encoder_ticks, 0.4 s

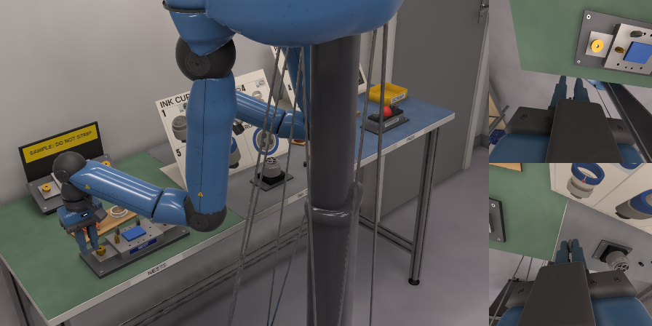R joints -5 -22 132 0 -110 6, 292 -193 117, 0 0 -100, 0 -100 0, 10. L joints 11 0 113 0 -112 -40, 418 281 116, 0 -1 -100, -50 -87 0, 18. Torso joints 834. Base. Camera -402 1139 968, 36 -79 -50, -92 -39 -5
1988,1799,3546,2049,801,2112,10,2168,2044,3329,2050,772,1588,18,834,0,0,2048

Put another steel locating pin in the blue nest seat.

1997,1798,3546,2051,803,2103,0,2162,2043,3331,2048,771,1592,18,834,2,21,2068
